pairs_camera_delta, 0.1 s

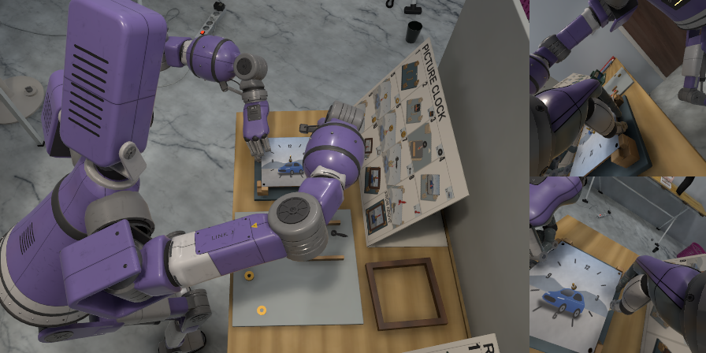R 145 -61 1182, -7 69 72, 6 -71 70, 8, tips 13 31 125, 15 66 126, 6 44 73, -10 41 65. L -13 -58 1195, 22 73 64, 6 -67 74, 5, tips 18 -33 124, 16 -62 125, 7 -44 73, -10 -40 65. Base. Camera 1043, -4 -50 -86

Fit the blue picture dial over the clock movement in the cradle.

R: position x=-3 y=+2 z=+4 rotation rx=+0.0 ry=-0.5 rz=+0.0 grip=-1 thumb thumb_x=+2 thumb_y=+0 thumb_z=+0 index index_x=+0 index_y=-4 index_z=-1 middle middle_x=+0 middle_y=+0 middle_z=+0 ring ring_x=+0 ring_y=+0 ring_z=-1 | L: position x=+3 y=+1 z=+4 rotation rx=+0.1 ry=+0.1 rz=-0.3 grip=+2 thumb thumb_x=-3 thumb_y=+2 thumb_z=+0 index index_x=-1 index_y=+0 index_z=+0 middle middle_x=+0 middle_y=+0 middle_z=+0 ring ring_x=+0 ring_y=+0 ring_z=-1 | base forward=+0 left=+0 turn_left=+0.0
